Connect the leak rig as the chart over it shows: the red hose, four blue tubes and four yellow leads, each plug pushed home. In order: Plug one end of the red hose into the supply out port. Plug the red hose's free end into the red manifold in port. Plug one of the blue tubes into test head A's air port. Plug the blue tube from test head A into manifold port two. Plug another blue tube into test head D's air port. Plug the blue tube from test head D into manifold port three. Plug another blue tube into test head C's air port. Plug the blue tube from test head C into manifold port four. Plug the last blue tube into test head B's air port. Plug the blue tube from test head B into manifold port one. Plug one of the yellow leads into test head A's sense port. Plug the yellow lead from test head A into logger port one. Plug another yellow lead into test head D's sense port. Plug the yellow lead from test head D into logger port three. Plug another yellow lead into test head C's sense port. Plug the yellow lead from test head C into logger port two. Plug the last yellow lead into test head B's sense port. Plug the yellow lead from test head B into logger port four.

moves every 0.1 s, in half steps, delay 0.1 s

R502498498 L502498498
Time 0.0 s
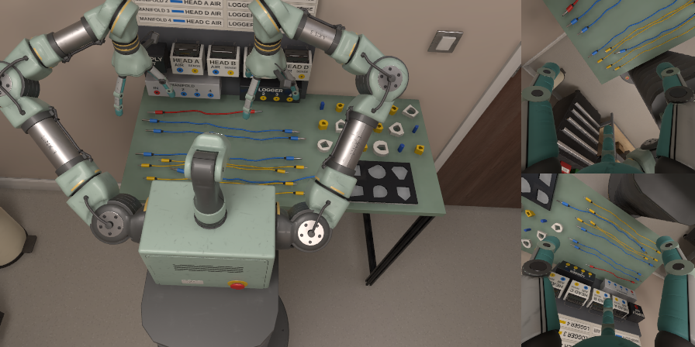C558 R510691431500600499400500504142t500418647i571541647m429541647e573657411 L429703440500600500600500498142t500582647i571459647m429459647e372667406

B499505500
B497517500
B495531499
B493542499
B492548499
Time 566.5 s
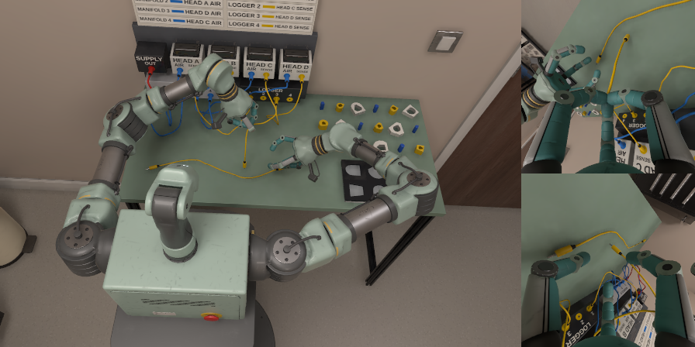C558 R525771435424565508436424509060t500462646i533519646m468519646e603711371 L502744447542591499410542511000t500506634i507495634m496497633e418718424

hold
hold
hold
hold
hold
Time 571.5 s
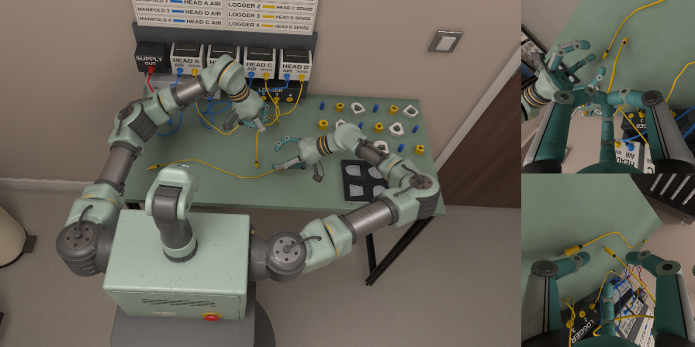C558 R529772435424565508436424509060t500462646i533519646m468519646e604712370 L510745447543590499410543511000t500506634i507495634m496497633e425718424

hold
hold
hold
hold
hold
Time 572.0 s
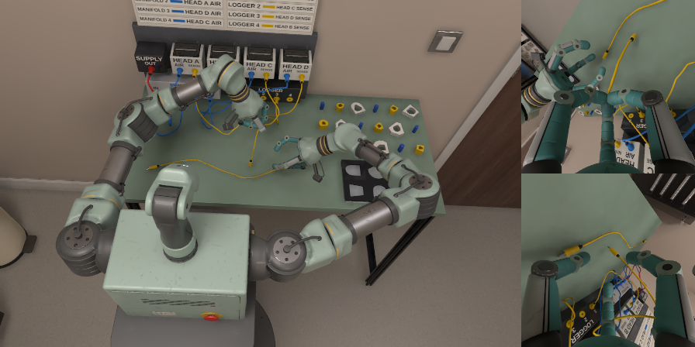C558 R529772435424565508436424509060t500462646i533519646m468519646e604712370 L510745447543590499410543511000t500506634i507495634m496497633e425718424

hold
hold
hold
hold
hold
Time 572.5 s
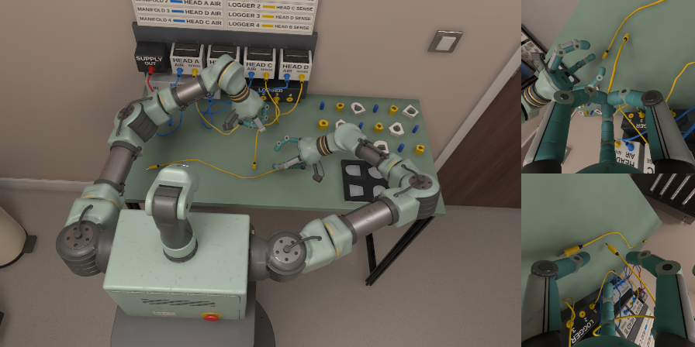C558 R529772435424565508436424509060t500462646i533519646m468519646e604712370 L510745447543590499410543511000t500506634i507495634m496497633e425718424

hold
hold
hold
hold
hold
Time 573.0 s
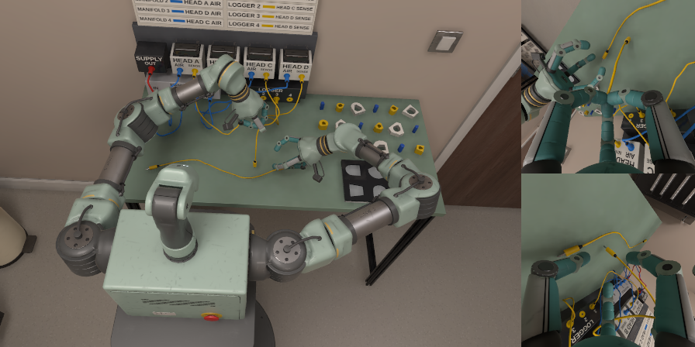C558 R529772435424565508436424509060t500462646i533519646m468519646e604712370 L510745447543590499410543511000t500506634i507495634m496497633e425718424

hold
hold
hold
R496498498500502498500
R484504498497512490500t500508500i493496500m504498500
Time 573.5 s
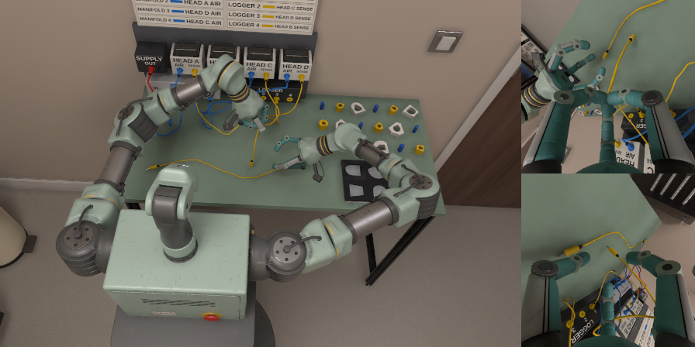C558 R529772435424565508436424509060t500462646i533519646m468519646e604712370 L510745447543590499410543511000t500506634i507495634m496497633e425718424

R472510497496522484500t500509500i492495500
R461516494498530478500t500504500i496498500m504498500
R459518494498534478500t500503500i497498500m504498500e486470522
R459516494498534476500m504498500e479468532
R461516494498534478500t500503499i496498499m503498499e478472536
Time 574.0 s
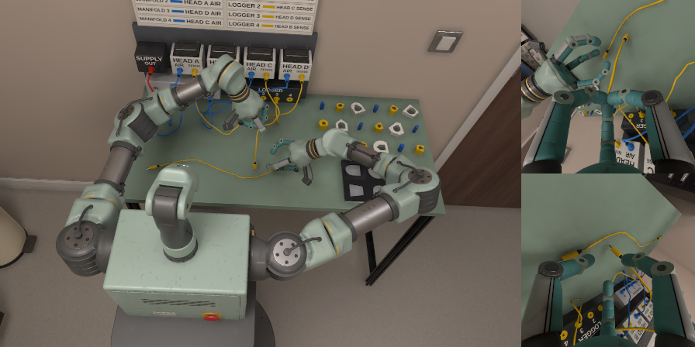C558 R524775435434573518430432521046t500469646i527515646m472516646e603707372 L510745447543590499410543511000t500506634i507495634m496497633e425718424

R459514496498534478500t500501500i499500500m502499500e472476545
R459516496498534478500t500503500i496498499m504498499e465488554
R458516498498532478500t500500501i501500501m500500501e462504558
R458514504498530482500t500502499i496498499m504497499e458506561
R457512510499524486500t500498501i502501501m499500501
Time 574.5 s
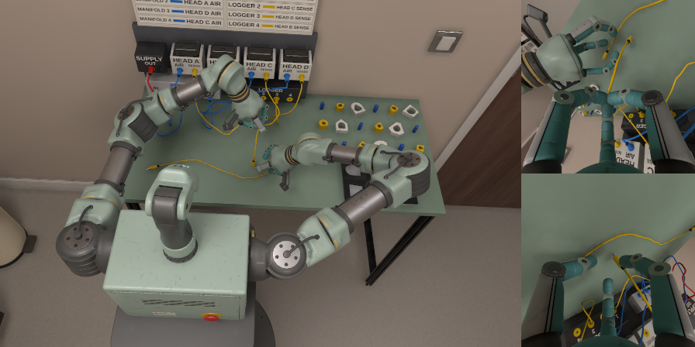C558 R516779434453583530427445540038t500473646i523513646m476514646e597703381 L510745447543590499410542511000t500506634i507495634m496497633e425718424

R455510517499518490500
R454510523t500498501
R456510527
R468506519
R483502510
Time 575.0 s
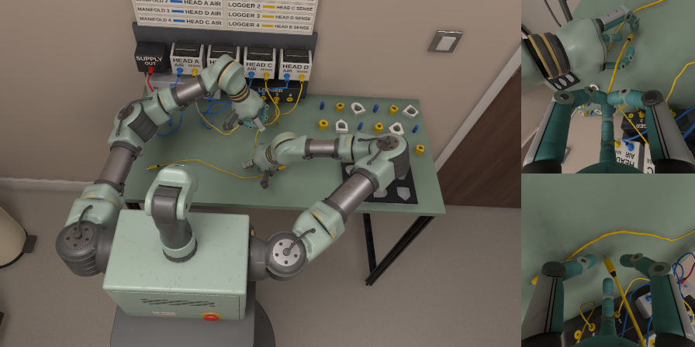C558 R507783439463587534428450549041t500471647i525514647m476514647e587704393 L510745447543590499410543511000t500506634i507495634m496497633e425718424

hold
Rt500505500i496498500m504498500
Rt500506500m505497500
Rt500506500i495497500m505497500
Rt500506500i495497500m505497500
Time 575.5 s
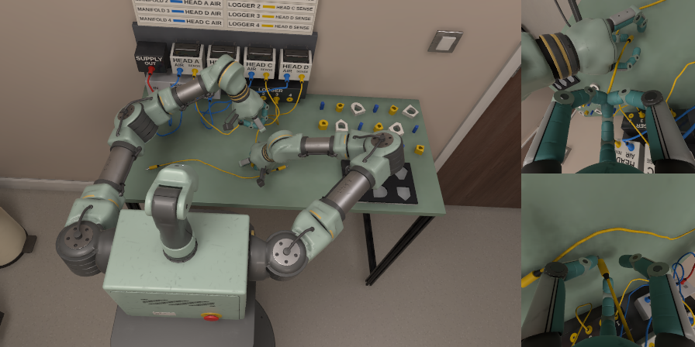C558 R505783440463586535429450549035t500475647i522513647m478512647e585704395 L511745447543590499410542511000t500506634i507495634m496497633e425718424

Rt500506500i495497500m505497500
Rt500506500i495497500m505497500
Rt500506500i495497500m505497500
Rt500506500i495497500m505497500
Rt500506500i495497500m505497500
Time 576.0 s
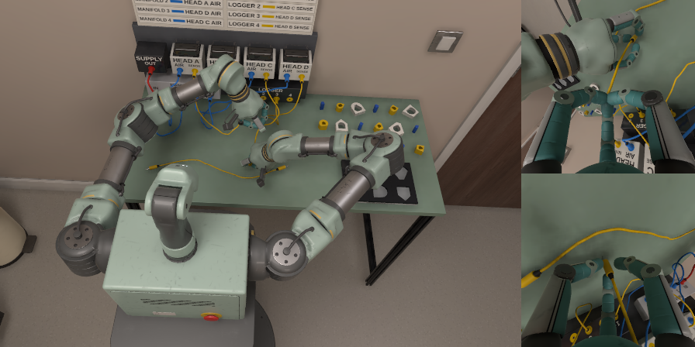C558 R505783440463586534429450549017t500484647i515509647m485508647e585704395 L510745447543590499410543511000t500506634i507495634m496497633e425718424

Rt500506500i495497500m506497500
Ri499499499m502499499
Rt500504497i494496496m507496496
Rt500508495i488493493m512493492
Rt500511493i485491491m515491490
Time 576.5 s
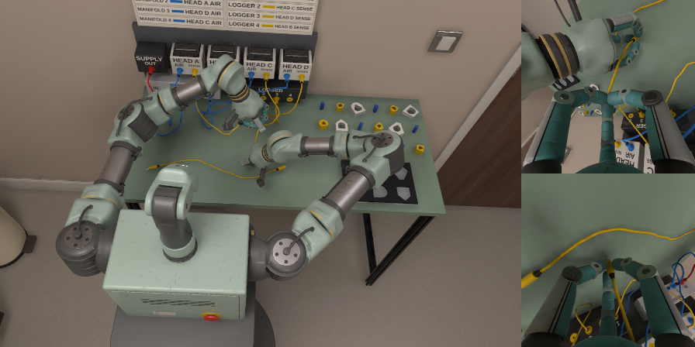C558 R505783440463586534429450549009t500490648i513507647m489507648e585704395 L510745447543590499410543511000t500506634i507495634m496497633e425718424

Rm514492491
Ri485493492
Rt500510495
Rm513493492
hold
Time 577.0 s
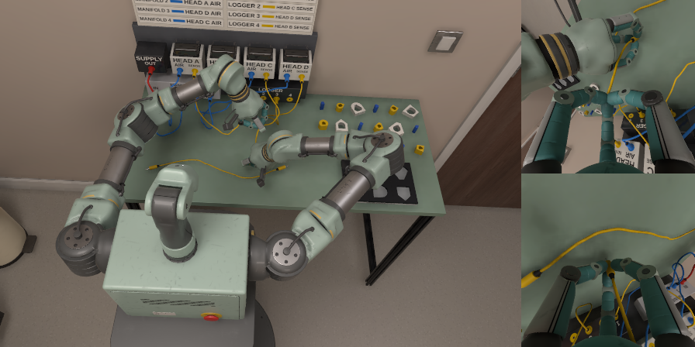C558 R505783440463586534429450549007t500491646i512507646m490505646e585704395 L510745447543590499410543511000t500506634i507495634m496497633e425718424

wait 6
R510480497507492487500 L474492497
R520462500512484477500 L453486497i479513479
R526450501517476466500m514494493 L451484497t500494496i488508491m509506493
R529450505518474464500 L468484497t500517509i511494507m486493509
R529454507518474464500 L481488496t500532513i529484512m469483513
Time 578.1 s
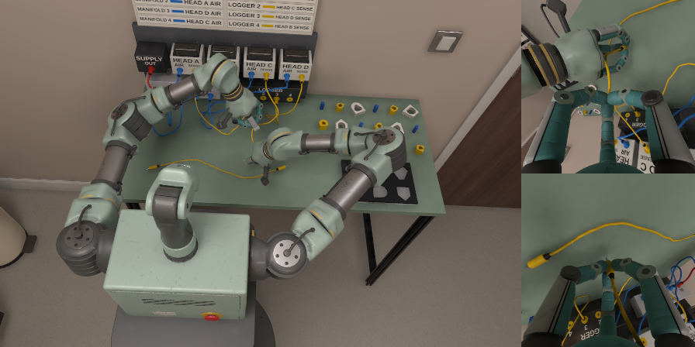C558 R508779441470588537420456541007t500490646i512506646m490505646e585699395 L505743447543590499410543510000t500506634i507495634m496497633e420718424

R531456509516476464500 L488490497t500533510i532482511m467482512
R529458511516476464500 L490490497t500522504m477487506
R525458514516476464500i485492492m514492492e486468501 L488486499i512493501
R519462512516474464500e490482503 L490470497i507496501
R515464509518474464500e486484505 L492452497t500503500m498499500
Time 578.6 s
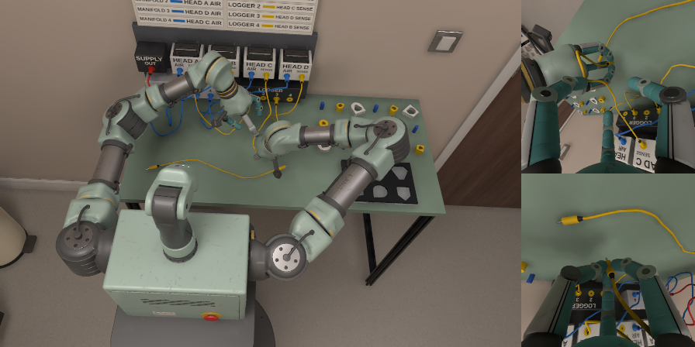C558 R515770443486589544405476519007t500491646i512506647m490506647e583689394 L502741447543590499410543511070t500542647i538478646m463479647e418716424

R511468505518476464500e481480510 L490426497500502500500t500502500
R508470503518476464500 L486410497i500501500
R504472502516476464500 L481406494502508502500i498501500
R504474502516474464500 L479418492504514502500
R502476500516474464500e481498514 L479438488508522503500
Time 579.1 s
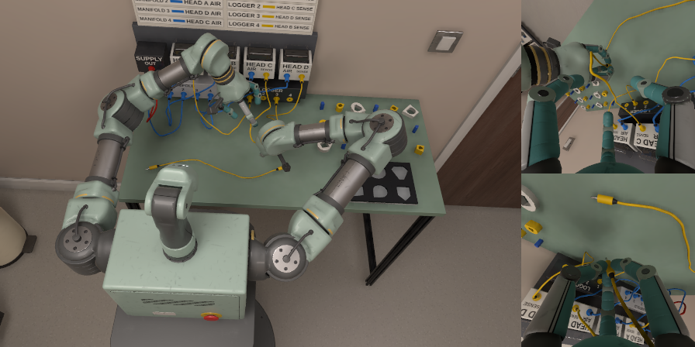C558 R518763445499584554400499500007t500490646i512506647m490505647e579684395 L500728447543590499410542511076t500545647i541476647m461478647e417705424

R502476502518476464500e487504513 L480460486511530505500
R500482504518476464500e482508518 L478478484513538505500
R499488508518476464500 L474488483513544507500
R497494510516474464500e474512523 L468492481515544507500
R493500513516474464500e483530526 L466492479515546507500
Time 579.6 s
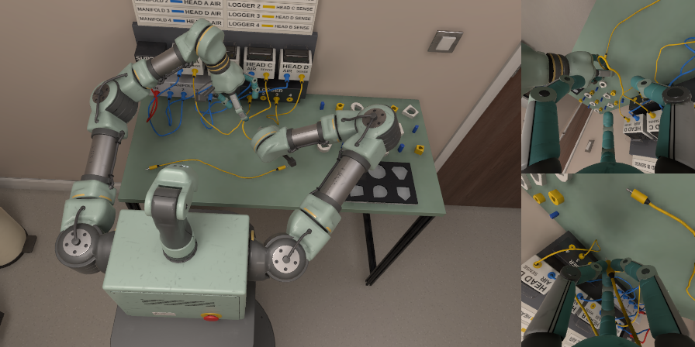C558 R519759447510574566406529481006t500490646i512506647m490505647e575683398 L496718444539592496414537536075t500545647i540477647m461478647e415696423

R493504515518474464500e485538526 L466492477515546507500
R491506515518476464500e489548527 L468492477515546507500
R494508517518476464500e494552523 L470494477515544507500
R494508519519476466500e492550521 L468494479513544507500
R494508519519474466500e501556514 L468494479513546507500
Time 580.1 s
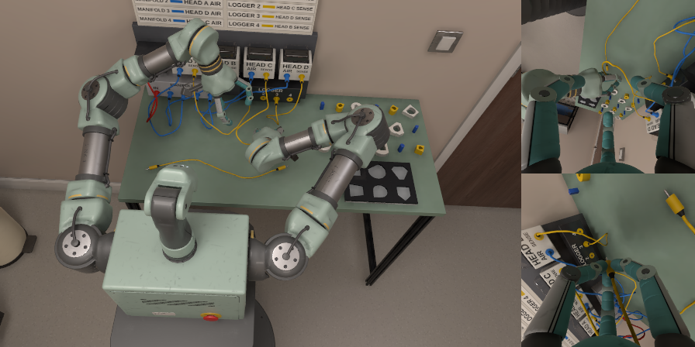C558 R519760450514563576421554471006t500490646i512506647m490505647e572690403 L489717440533594495429529564075t500545647i540477647m461478647e410691422

R492508519518474464500e499552514 L468494481515546507500
R494510519516474464500e503556508 L468496479515546507500
R492510521518476464500e505556508 L470494479515544507500
R492512523519476466500e510556503 L468494479513544507500
R491512529518474464500e510554501 L470492479513544507500
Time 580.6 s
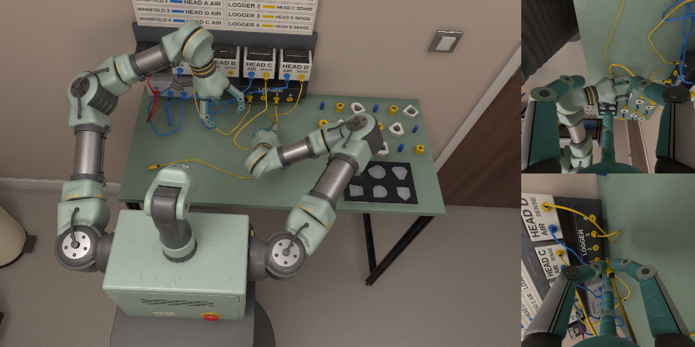C558 R517762456513547587447578466006t500491646i512506647m490505647e572702406 L482716436526597495457516589075t500545647i540477647m461478647e406687420

R491516535516474464500e508548499 L470492479515546507500
R490518541516474464500e504546500 L470494477515546507500
R491522547517476468500e500542502 L470496477515546505500
R489522553515478472500e498536502 L470494479513542505500e483492496
R492522559512484477500e492528505 L477496486508530503500e485496495
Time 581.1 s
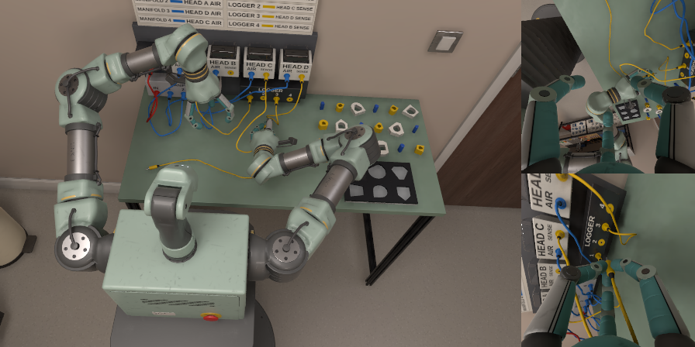C558 R516766465506532594476592470006t500491646i512506647m490505647e573712406 L476715432520598498489504599075t500545647i540477647m461478647e401683418

R492520565508488483500e492528505
R493520569
R495520573504496496500
R495520575
R497520573 L498498496
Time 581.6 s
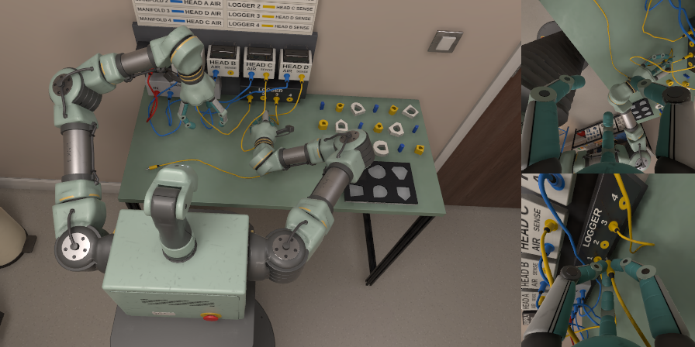C558 R514771480502526597490596474006t500491646i512506647m490505646e571718407 L473715431518598499503501600075t500545647i540477647m461478647e398682418

R499512550
hold
hold
hold
hold
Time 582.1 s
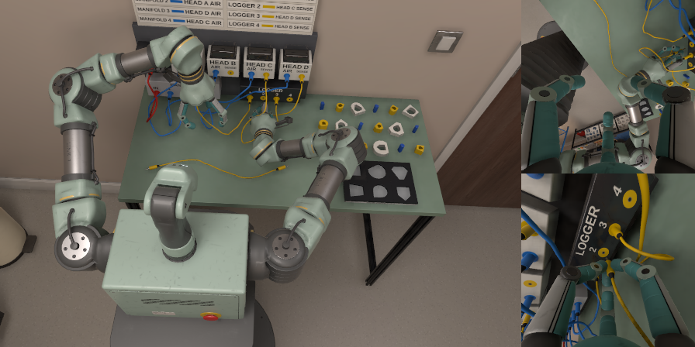C558 R514774490501526597490596475006t500491646i512506647m490505646e567719409 L473715431518598499502501600075t500545647i540477647m461478647e398682418

hold
hold
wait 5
R497498506500498500500
R495498515502496500500
R494498521504494500500e492518503
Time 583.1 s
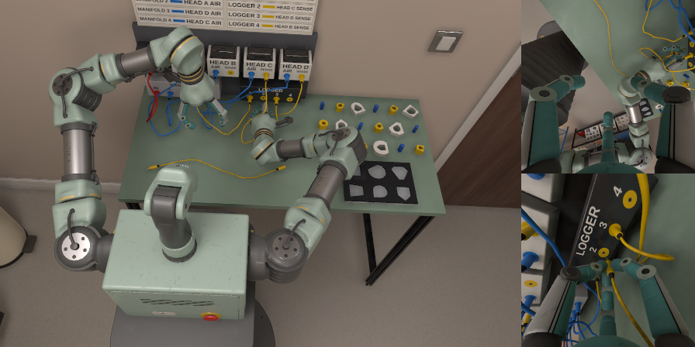C558 R514774490501526597490596475006t500491646i512506647m490505646e567719410 L473715431518598499502501600075t500545647i540477647m461478647e398682418

R494498523506496499500e496522500
R498500518
R497498514502498500500
R499496512
R499496510
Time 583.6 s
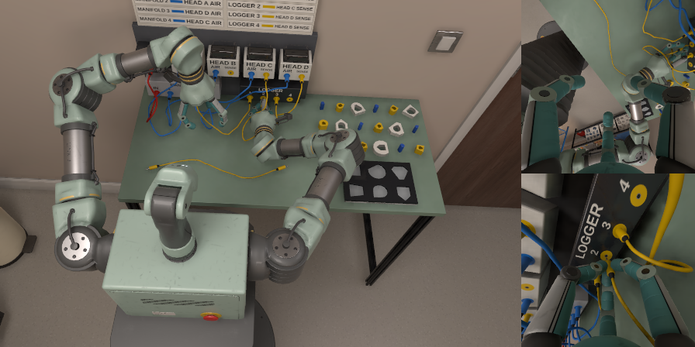C558 R513775495499523597491597477006t500491646i512506647m490505646e566722410 L473715431518598499502501600075t500545647i540477647m461478647e398682418

hold
hold
hold
hold
R499496510t500513493i482490489m518491489
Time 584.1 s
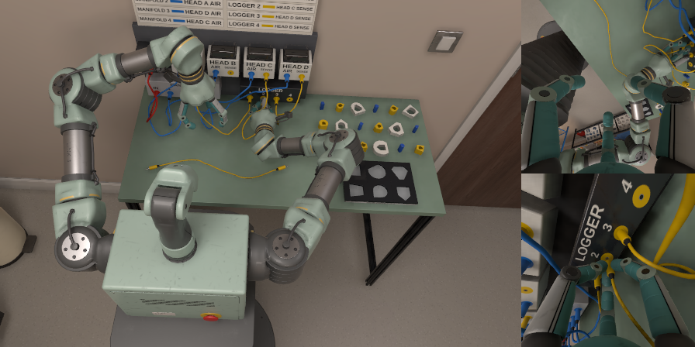C558 R514774496498523597491597477006t500491646i512507647m490505647e566721410 L473715431518598499502501600075t500545647i540477647m461478647e398682418

R500496518t500520488i474485481m526486481
R501496526t500522485i471483476m529484476
R499498526t500522485
R498498524i471483477
hold
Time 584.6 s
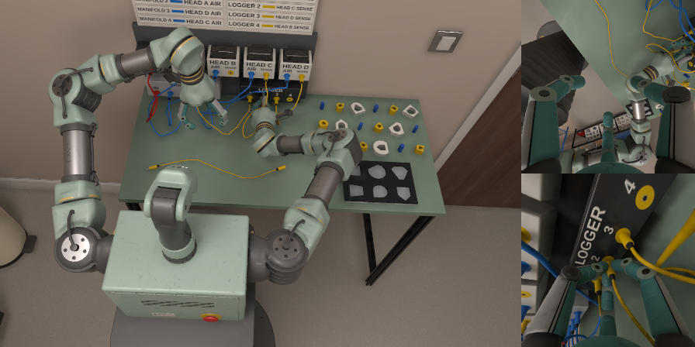C558 R514774499498523597491597477005t500492645i511507646m491504646e564721411 L473715430518598499502501600075t500545647i540477647m461478647e398682418

R499498510
R499498506
R498498500
R498498496
R498498496
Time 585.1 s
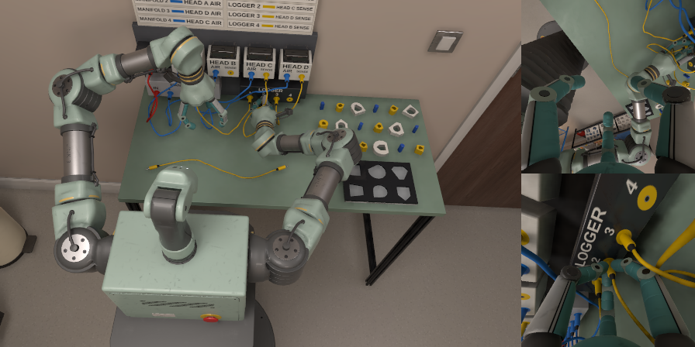C558 R514774499498523597491597477004t500493645i511507646m491504646e564721411 L473715430518598499502501600075t500545647i540477647m461478647e398682418

R498498496
hold
hold
hold
hold
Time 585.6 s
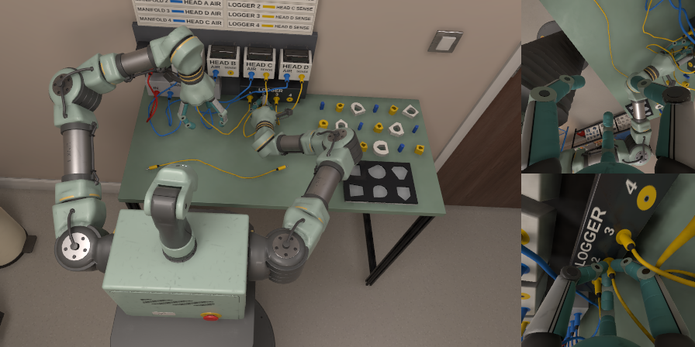C558 R514774499498523597491597477005t500492645i511507646m491504646e565721411 L473715431518598499502501600075t500545647i540477647m461478647e398682418

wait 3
R499498506
R499498514
R501496514
hold
R501498510
R499498508
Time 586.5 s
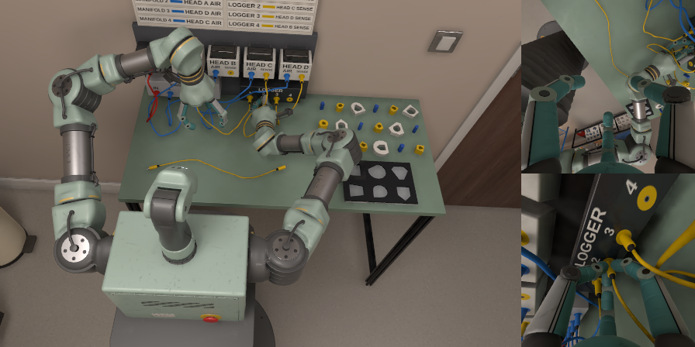C558 R514774499498523597491597477004t500492645i511507646m491504646e564721411 L473715430518598499502501600075t500545647i540477647m461478647e398682417

R500498502
R500498496
hold
hold
hold
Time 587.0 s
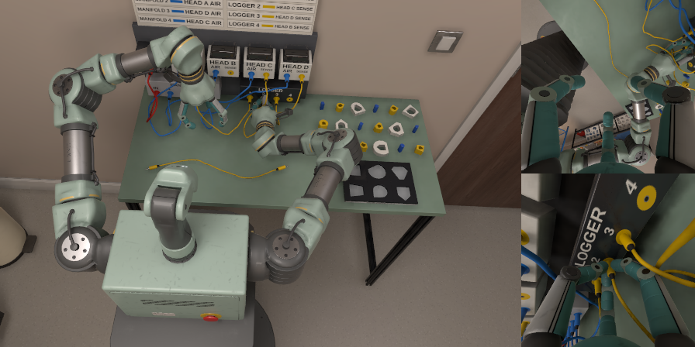C558 R514774499498523597491597477005t500492645i511507646m491504646e565721410 L473715431518598499502501600075t500545647i540477647m461478647e398682418

hold
hold
hold
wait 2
L494538503502510504500t500497498i497502498m503502497
Rt500514491i478487484m521490484 L487578509503520508500t500491492i490506487m510506487
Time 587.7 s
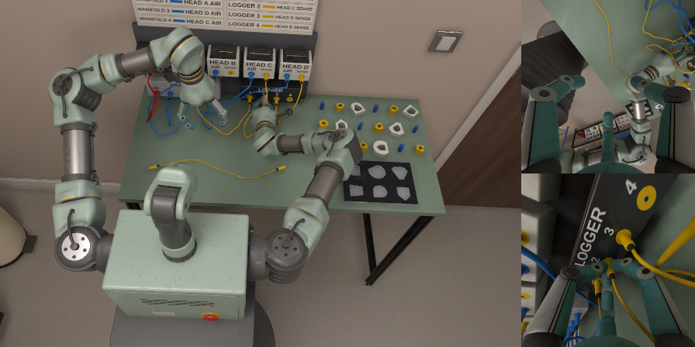C558 R514774499498523597491597477005t500492645i511507646m491504646e565722410 L473715431518598499502501600075t500545647i540477647m461478647e398682418

Rt500497498i495497495m503500496 L483610514503528512500t500488489i490506487m511506487
R499494494t500484501i509505500m489508500 L482616516503530512500t500489489i490506489m510505490
R504482479500496500500t500482502i512507501m486510502 L483618514503530512500t500491493i490506495m509505496
R512468461500492500500t500485502i513508501m485511502 L483618512503530512500t500495497i490506498m509505499
R525462449500484500500t500494501i506504501m493505501e555468468 L483616510503528512500t500497499i490506500m509506500
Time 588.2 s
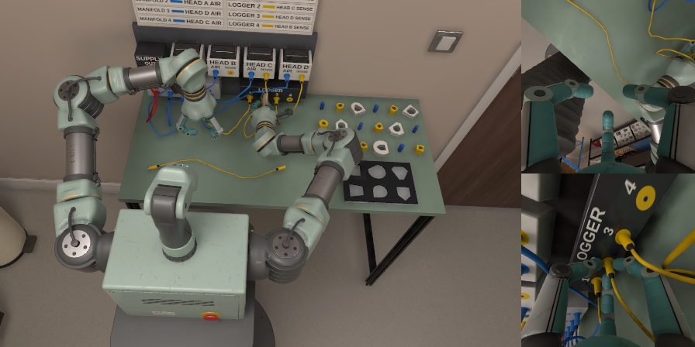C558 R514774499498523597491597477024t500478646i517510646m483509645e566721410 L470737434510599498521500598042t500530633i525485633m475486633e397693420

R535464446500476500500t500499500i503502500m498501500e574470452 L483614512503528512500t500496500i496502500m504503500
R547470443502468500500t500501500m501499500e592480432 L487610513503524510500t500495500i496502500m504502500e501540506
R554476440502462500500e598486418 L490606517503520508500t500493500e505564508
R559476432500458500500i502499501e599490406 L494596521503514506500e507570507
R559480426498458500500i501499501e596502394 L494594523502508504500t500496500e511574507
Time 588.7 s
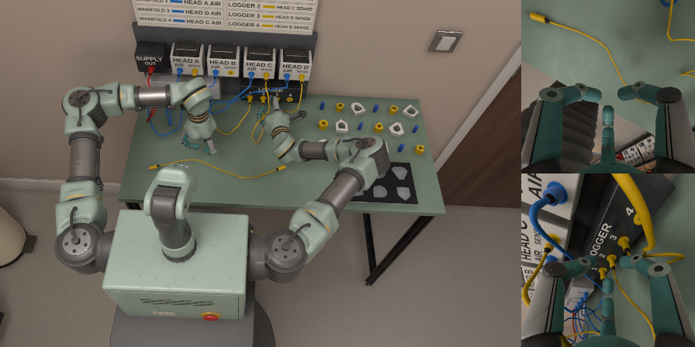C558 R522767487480522595495597476038t500473647i523514646m477514646e583716398 L467762437502600499540500592024t500522633i516491633m484491633e397704422

R553484424496464502500i499499500 L496588524502504502500t500500499i497502499m503502499
R543486431494472505500 L496580524t500497498i494504497m506504497
R525490451 L496552517t500498500i501500500m499500500
L495526509
Lt500500501
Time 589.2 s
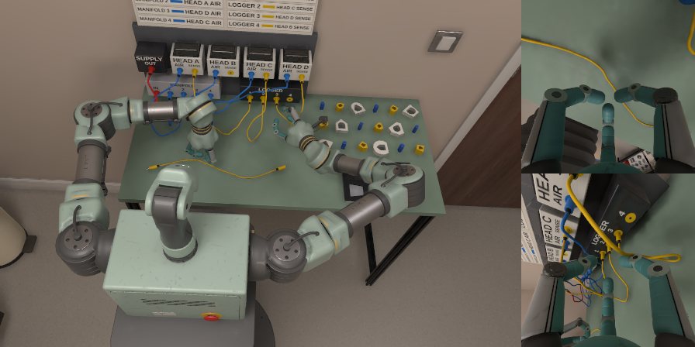C558 R532765473458524587499596473037t500473647i523514647m477513646e600716377 L466781443500600499543501590014t500518631i512493631m488493631e398717423

R498496498 L498498498
hold
hold
hold
hold
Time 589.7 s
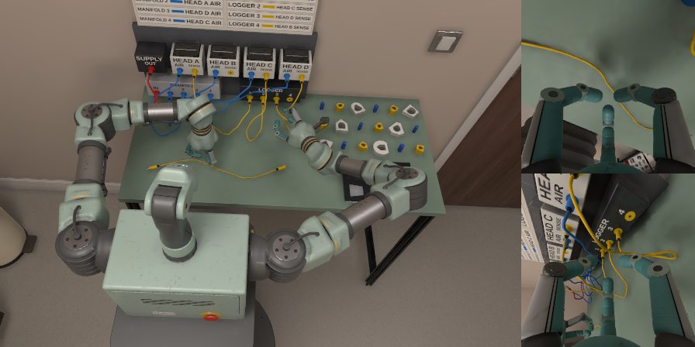C558 R532764472457524587499596473037t500473647i523513647m477513646e600716376 L466782443500600500543500590019t500518632i515491632m485491632e398718423

L500496498
hold
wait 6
R501492488487506507500 L495518494
R504488476475514515500 L493538493500498500500
R505484467468522519500e505460491 L491550493
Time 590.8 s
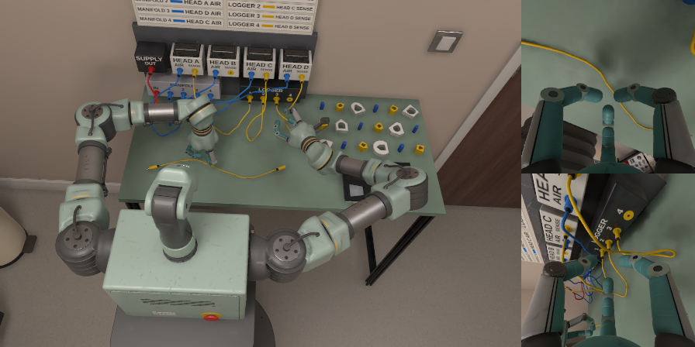C558 R533764471458527587496595469037t500473647i523513647m477513646e600715376 L466783443500600500543500590019t500518632i515491632m485491632e399718423

R505486465466524520500e503466492 L491548495
R503488466464524520500e505474489 L492540499
R505490465464522520500e503480490 L494534497t500496500i497502500m504502500
R505488467464522520500e503480490 L496518498t500495500i496502500
R505486467464522520500e501476492 L498506498t500495500i496502500m504502500
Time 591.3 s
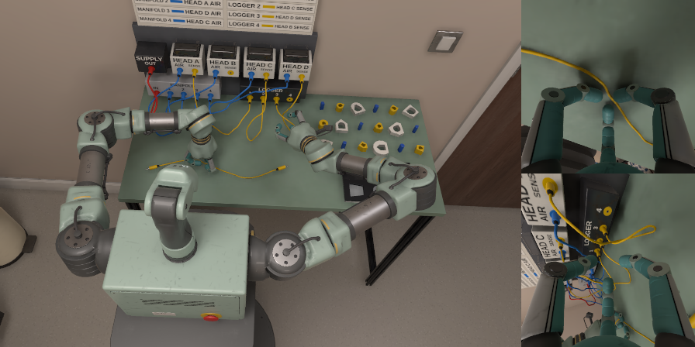C558 R534762465467542585477584450037t500473647i523513647m477513646e602708373 L465792442500600499542500591018t500517632i515492632m485492633e398725422

R505486465464522522500e503480490 Lt500496500i496502500m504502500
R505488465464522522500e501478492 Lt500496501i496502501m504502501
R505488467464524522500e503484492 Lt500496500i496502500m504502500
R507490467464524520500e503482492 Lt500496500i496502500m504502500
R507488465464522520500 Lt500495500i496502500m504503500
